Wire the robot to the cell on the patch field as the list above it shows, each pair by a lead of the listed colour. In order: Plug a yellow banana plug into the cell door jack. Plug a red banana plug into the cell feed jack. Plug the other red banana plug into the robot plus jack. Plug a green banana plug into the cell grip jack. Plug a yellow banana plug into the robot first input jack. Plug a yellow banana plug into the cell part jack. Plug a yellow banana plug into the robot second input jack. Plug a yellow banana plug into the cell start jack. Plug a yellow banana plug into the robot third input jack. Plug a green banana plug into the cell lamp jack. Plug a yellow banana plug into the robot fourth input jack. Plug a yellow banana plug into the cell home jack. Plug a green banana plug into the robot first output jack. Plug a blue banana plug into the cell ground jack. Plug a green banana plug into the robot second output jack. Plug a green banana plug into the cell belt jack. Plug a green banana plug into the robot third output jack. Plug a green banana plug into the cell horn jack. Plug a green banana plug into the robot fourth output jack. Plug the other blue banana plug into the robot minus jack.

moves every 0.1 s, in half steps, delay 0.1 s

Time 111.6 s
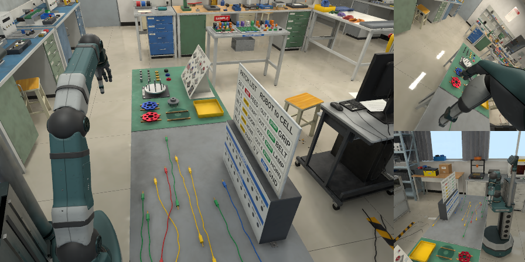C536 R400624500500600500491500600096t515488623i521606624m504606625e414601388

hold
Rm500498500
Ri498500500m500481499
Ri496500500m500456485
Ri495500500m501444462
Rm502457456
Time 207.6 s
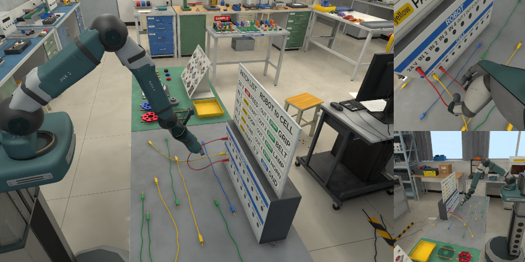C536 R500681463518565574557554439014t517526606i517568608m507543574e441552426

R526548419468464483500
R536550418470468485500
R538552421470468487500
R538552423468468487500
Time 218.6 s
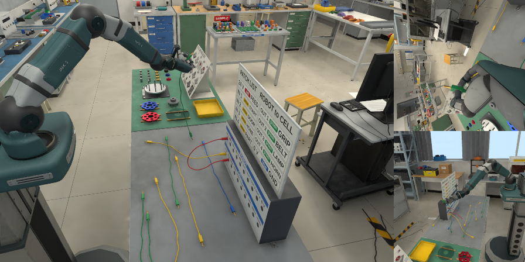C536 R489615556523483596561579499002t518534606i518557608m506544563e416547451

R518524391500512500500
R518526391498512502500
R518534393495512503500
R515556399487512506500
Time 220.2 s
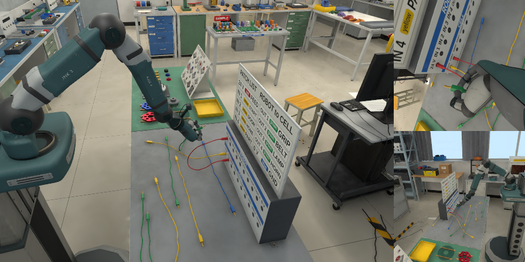C536 R505675480545536581532579447002t518534606i518557608m506544563e439555434

R543574401486512514500
R548576420488510512500
R553578443493508509500
R557572470495506505500
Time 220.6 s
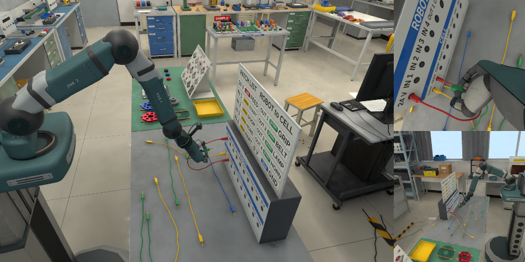C536 R513691462547548574520576438002t518534606i518557608m506544563e449567428

R556564488497504504500
R555556500
R552552506500502502500
R544544506
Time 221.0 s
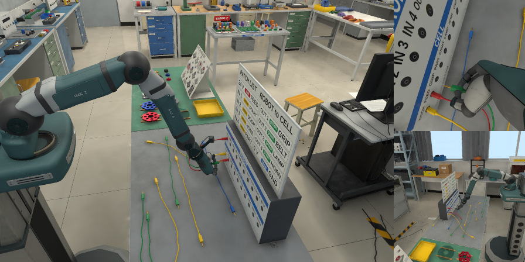C536 R525704461548550572517575436002t518534606i518557608m506544563e454581428

R534536505
R520520501
R508508499500500500500
hold
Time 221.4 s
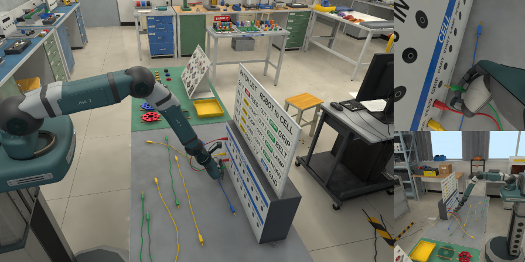C536 R531710462548550572516575436002t518534606i518557608m506544563e455588428

hold
R502500500505502491500t501512493i502488493m500501500
R504502503511504483500t502514492i503486492
R503504505511504483500
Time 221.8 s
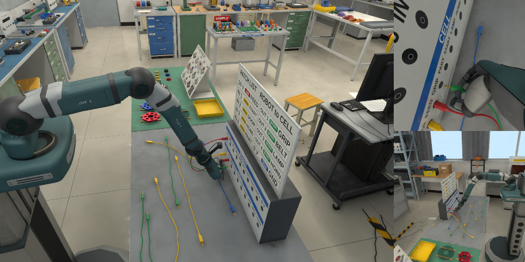C536 R531710462551547572519576437002t518534606i518557608m506545563e455589428

R505504505508502487500
R506506503
R506506503
R506506503
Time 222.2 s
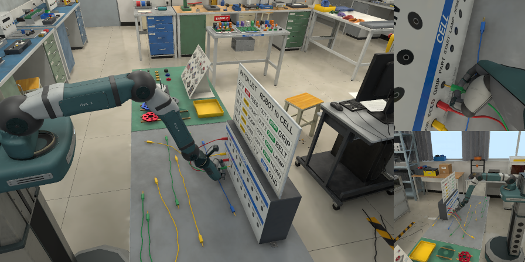C536 R532711463555540573523577440002t519534606i518557608m506545563e456592428

R506506503
R506506503
R508504503
R506498501497500510500
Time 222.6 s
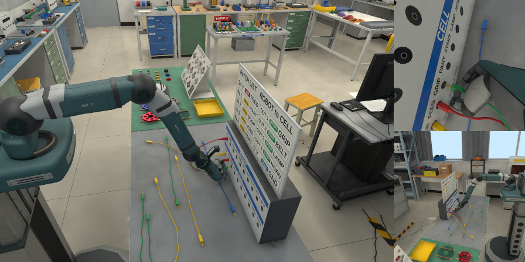C536 R533712464555540573523577440002t519534606i518557608m506545563e456594428

R502494500493500519500
R502488500490502527500
R502488500490502529500
R502490500490500525500
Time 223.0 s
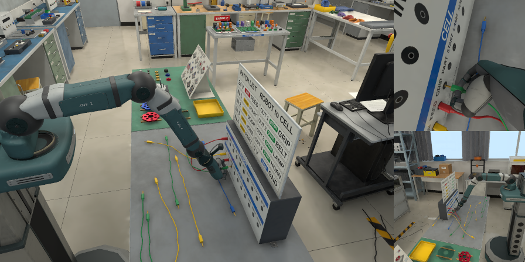C536 R534711464550550571513576437002t518534606i518557608m506545563e455591428

R502492500493500519500
R502494500496500512500
hold
hold
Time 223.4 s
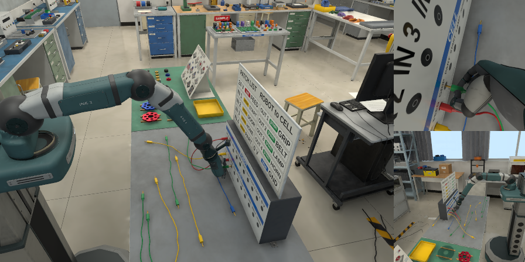C536 R534710464543559568504574433002t518534606i518557608m506545563e455590428

hold
R506498499498498502500t501517491i503484490
R512496500t501517490
R516496500498498502500i503484489
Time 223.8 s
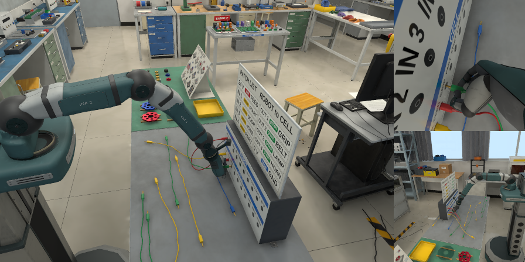C536 R534710464542560568504574433002t518534607i519557608m506545563e456591428

R518496505498496500500
R515496506
R517494507
R518496505
